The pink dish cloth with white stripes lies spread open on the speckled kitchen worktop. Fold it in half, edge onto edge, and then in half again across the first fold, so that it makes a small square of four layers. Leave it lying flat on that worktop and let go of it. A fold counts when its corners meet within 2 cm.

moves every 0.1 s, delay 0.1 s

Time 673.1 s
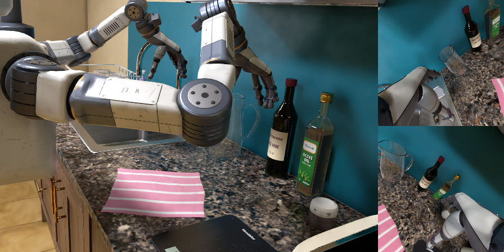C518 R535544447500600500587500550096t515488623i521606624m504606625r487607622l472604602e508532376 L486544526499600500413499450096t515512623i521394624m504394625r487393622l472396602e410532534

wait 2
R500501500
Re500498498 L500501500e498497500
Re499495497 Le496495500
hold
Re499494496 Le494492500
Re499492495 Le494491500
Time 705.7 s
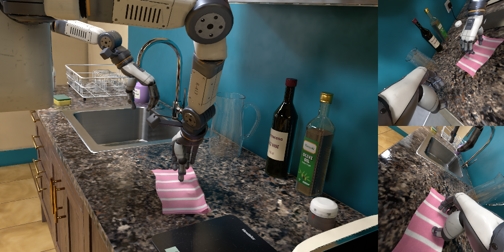C518 R500598465500600500479500598047t515516624i521577625m504578626r488578622l473580609e507495403 L466570518500600500400500509032t515477624i521430625m504430625r487430621l472428609e378505532

hold
R499499500
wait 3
R500504501
R500511501500501500500
R500516501500502500500
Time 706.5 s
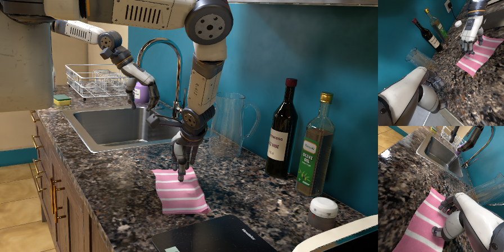C518 R499600465500600500480500598047t515516624i521577625m504578626r488578622l473580609e507497403 L466570518500600500400500509032t515477624i521430625m504430625r487430621l472428609e378505532

R500518501500502500500
R500517500
R500514500500501500500
R500511500
R500508500
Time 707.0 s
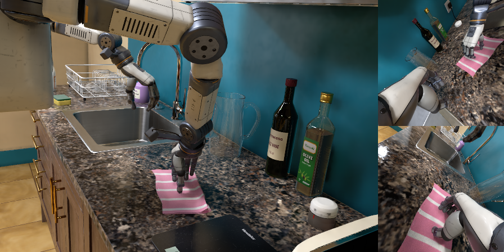C518 R499608465500600500482500598047t515516624i521577625m504578626r488578622l473580609e506505404 L466570518500600500400500509032t515477624i521430625m504430625r487430621l472428609e378505532

R500506500
R500506499t500501500
hold
R500505499
hold
R500504499t500503500
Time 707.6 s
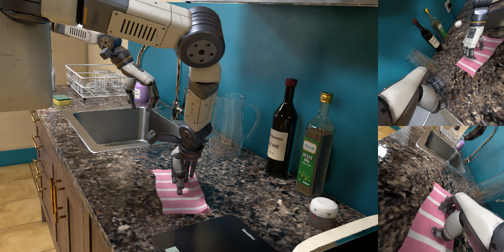C518 R499609466500600500482500598046t515515624i521576625m504576625r488578622l473580609e505506404 L466570518500600500400500509032t515477624i521430625m504430625r487430621l472428609e378505532

hold
Ri500501501
Rm500502501
Rt499504500
hold
Rt500506500i500494500m500496501r500495500l500495500
Rm500495500
Ri500493500m500495500r500495500
Rt500505500i500493500m500495500r500495500l500495500
Ri500493500m500495500r500495500
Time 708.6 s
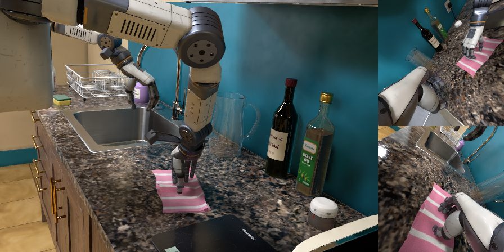C518 R499609466500600501482499598037t515520624i521571626m504572625r488572622l473575609e505506404 L466570518500600500400500509032t515477624i521430625m504430625r487430621l472428609e378505532

Rt500505500i500493499m500495500r500495500l500495500
Rt500505500i500492499m500495500r500495500l500495500
Rt500506500i500493500m500495500r500495500l500495500
Rt500506500i500495500m500495500r500495500l500495500
Rt500507500i500495500m500495500r500495500l500495500
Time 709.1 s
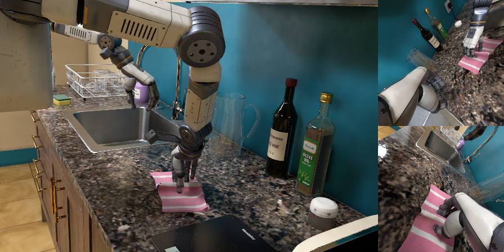C518 R499609466500600500482500598024t514524625i521561626m504564625r488564622l473567609e505506404 L466570518500600500400500509032t515477624i521430625m504430625r487430621l472428609e378505532

Rt501507499i500494499m500495500r500495500l500495500
Rt501508499i500494500m500495500r500495500l500495500
Rt501508499i500495500m500495500r500495500l500495500
Ri500495500m500495500r500495500l500495500
Rt500505500i500494499m500495500r500495500l500495500
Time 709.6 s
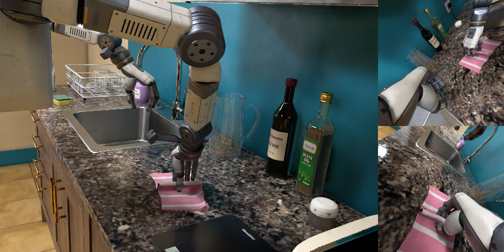C518 R499609466500600500482500598008t515532624i521553626m504556625r488556622l472559609e505506404 L466570518500600500400500509032t515477624i521430625m504430625r487430621l472428609e378505532

Rt500505500i500495499m500495500r500495500l500495500
Rt500505500i500495499m500495500r500495500l500495500
Rt500501500m500495500r500494500l500494500
Rt500504499i500498499m500499500
Rt502520494i499490496m500496498
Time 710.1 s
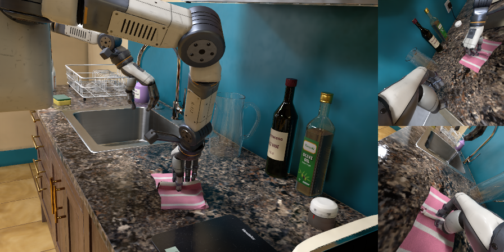C518 R499608466500600500482500598002t514533625i521550625m504550626r488548622l472551610e505506404 L466570518500600500400500509032t515477624i521430625m504430625r487430621l472428609e378505532

Rt504535485i498482492m501492495
Rt507544476i497477488m501489493
R501502498i497477488m501488493
R501497498
R500489500
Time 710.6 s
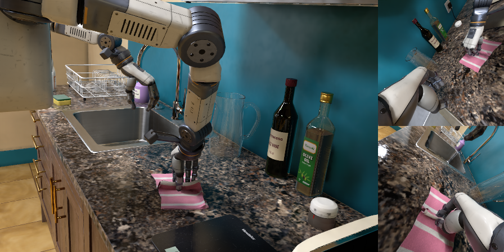C518 R499608466500600500482500598000t514536624i521549625m506550625r488547622l472549609e506505404 L466570518500600500400500509032t515477624i521430625m504430625r487430621l472428609e378505532

R499480502t506542477
R499473505
R498468508
R497466512
R496467515
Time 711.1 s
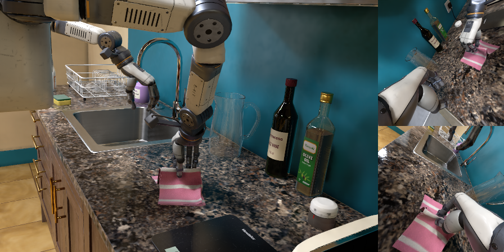C518 R499595468500600500482500598000t515536624i521549625m508550625r488547622l472549609e507492405 L466570518500600500400499509032t515477624i521430625m504430625r487430621l472428609e378505532

R496468518500500500500e494472513
R495471520e493477513
R495472522501500500500e492479513
R495475522e491482514
R495481519501500501500
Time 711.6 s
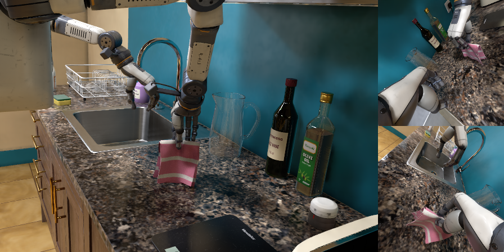C518 R497580478501600500482500598000t515536624i521549625m508550625r488547622l472549609e503479412 L466570518499600500400499509032t515477624i521430625m504430625r487430621l472428609e378505532

R497486515
R498491510
R499496505
hold
hold
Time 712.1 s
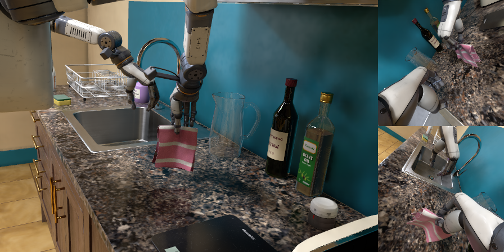C518 R496574484500600501482499598000t515536624i521549625m508550625r488547622l472549609e501476416 L466570518500600500400500509032t515477624i521430625m504430625r487430621l472428609e378505532

hold
hold
hold
hold
hold
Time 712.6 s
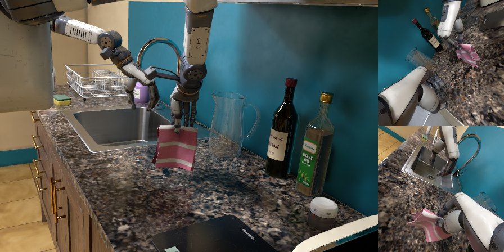C518 R496574484500600501482499598000t515536624i521549625m508551625r488547622l472549609e501476415 L466570518500600500400500509032t515477624i521430625m504430625r487430621l472428609e378505532

hold
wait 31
R502503494501500500500
R504507487503500501500
R505512480505500501500
R506517476507500501500
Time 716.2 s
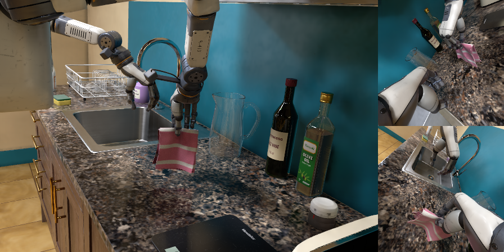C518 R497576480499600504482496598000t515536624i521549625m508551625r488547622l472549609e505481408 L466570518500600500400500509032t515477624i521430625m504430625r487430621l472428609e378505532

R505520474508500502500
R505522474508500502500
R506524475508500502500
R506524476508500502500
R506524475508500501500e495534466
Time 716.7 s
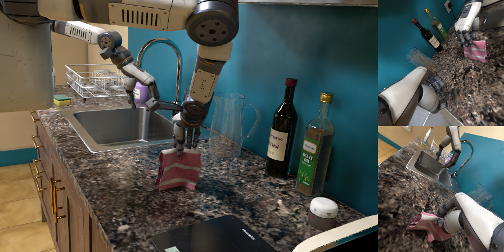C518 R499588467496598519483481597000t515536624i521549625m508551625r488547622l472549609e508501384 L466570518500600500400500509032t515477624i521430625m504430625r487430621l472428609e378505532

R505525475508500501500e492530470
R506525477509500501500e491526477
R506525476509500502500
R506521478508500501500
R504518480506500501500
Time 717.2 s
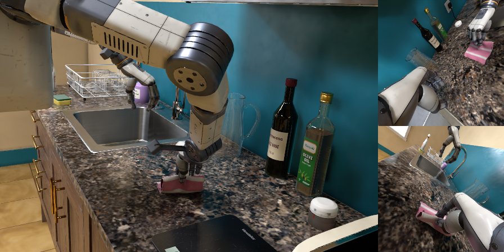C518 R501600455494594534484465592000t515536624i521549625m508551625r488547622l472549609e503515372 L466570518500600500400500509032t515477624i521430625m504430625r487430621l472428609e378505532

R503514484
R502510488
hold
R500501499
hold
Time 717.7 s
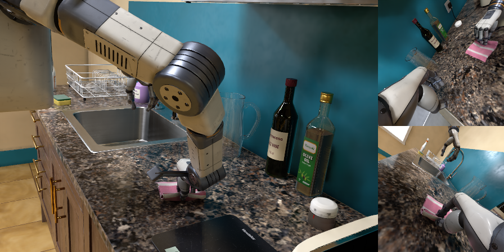C518 R502606449493592538484461591000t515536624i521549625m508551625r488547622l472549609e501518370 L466570518500600500400500509032t515477624i521430625m504430625r487430621l472428609e378505532

hold
R500499500498499499500t505537480i497480490m497490494r499503500l500502500
R500499500496499499500t503518492i499497498m496501498r499508500l498509501
R500498501492500499500t501494499i500516501m497516500r499522500l499521501
R499498500488500498500t501484500i500521500m498519500r499523500l500522500
R500498498487500497500t501478502i499521500m499517500r501517500
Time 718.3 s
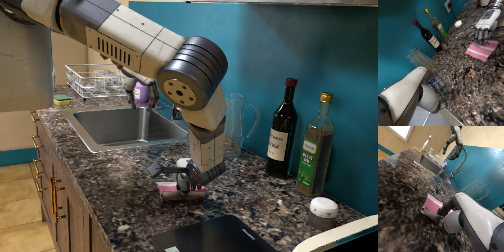C518 R502605449494595530483470594006t515537623i521557626m505560625r487561622l470563611e504513372 L466570518499600500400499509032t515477624i521430625m504430625r487430621l472428609e378505532

R501500496486500497500t500486501i499513499m499510500r501508500l501508499
R501500493486500497500t500496500i500504499m499504500l501503499
R502501490487500497500m500501500
R503503487492501499500l501501500
R502504487
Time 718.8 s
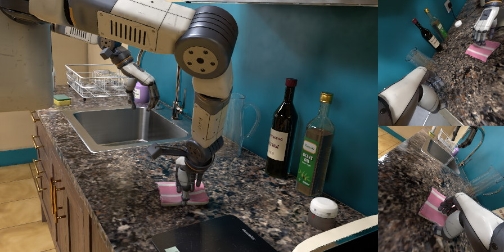C518 R503606444499600506482494598038t516520624i521573625m504573625r487573622l472575609e507504379 L466570518499600500400499509032t515477624i521430625m504430625r487430621l472428609e378505532

R502505490
R501503494
R501496497
R500489497
R500486498499505500500
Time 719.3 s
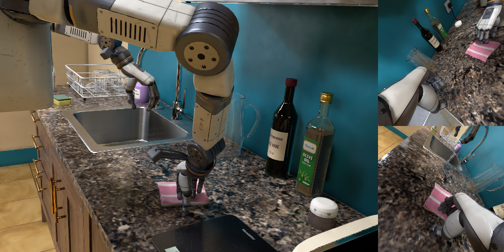C518 R504606440499600505483495598038t516520624i521573625m504573625r487573622l473576609e507503376 L466570518500600500400500509032t515477624i521430625m504430625r487430621l472428609e378505532

R500484498499510500500
R501481496499513500500
R501477494499516500500
R501476492499517500500e489500463
R501475489499517500500e485504460
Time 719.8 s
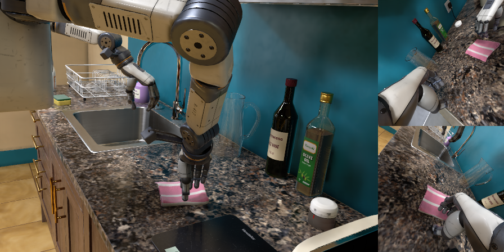C518 R504595438500600503505497600038t516520624i521573625m504573625r487573622l473576609e504500363 L466570518500600500400500509032t515477624i521430625m504430625r487430621l472428609e378505532

R501474485499517500500e483502462
R502473484499517500500e483498466
R503472482499517501500
R503472480499516501500
R502474481499515500500
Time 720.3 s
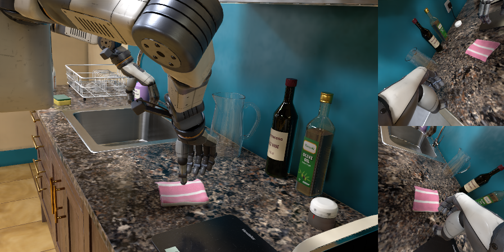C518 R505580429500600502537498593038t516520624i521573625m504573625r487573622l473576609e494498345 L466570518500600500400500509032t515477624i521430625m504430625r487430621l472428609e378505532

R502478482499512500500
R502483485499507501500
R502487489499503501500
R501494494499501500500
hold
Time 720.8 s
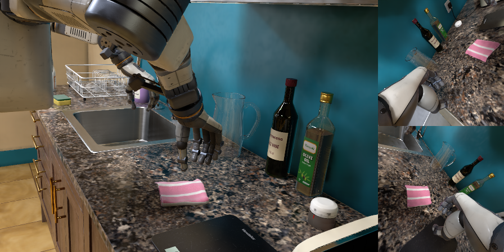C518 R506571421500600500551500586038t516520624i521573625m504573625r487573622l473576609e486495337 L466570518500600500400500509032t515477624i521430625m504430625r487430621l472428609e378505532

hold
hold
hold
hold
hold
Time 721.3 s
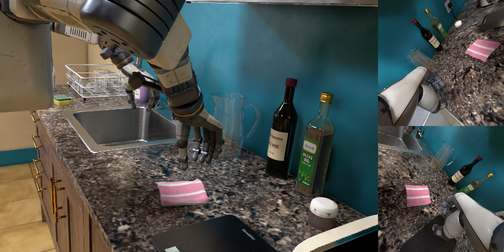C518 R506571421500600500550500586038t516520624i521573625m504573625r487573622l473576609e486495337 L466570518500600500400499509032t515477624i521430625m504430625r487430621l472428609e378505532

hold
hold
hold
hold
hold
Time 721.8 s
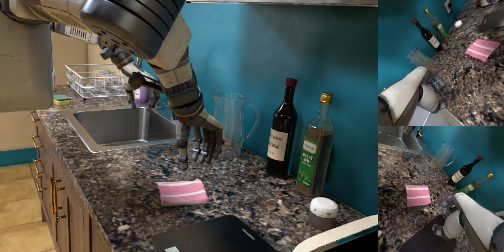C518 R506571421500600500550500586038t516520624i521573625m504573625r487573622l473576609e486495337 L466570518500600500400500509032t515477624i521430625m504430625r487430621l472428609e378505532

done
